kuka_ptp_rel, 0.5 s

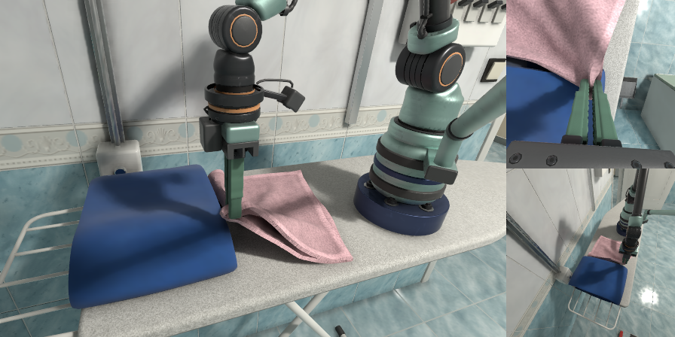R joints -52 19 114 48 7, 234 299 991, -1 -1 -100, -70 71 0, 5. Camera 69 610 1244, 36 -81 -47, -90 -43 5

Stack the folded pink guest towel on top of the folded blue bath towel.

PTP_REL {A1 0.35, A2 7.61, A3 -7.95, A4 0.34, A5 -0.35}
GRIP(4.5)
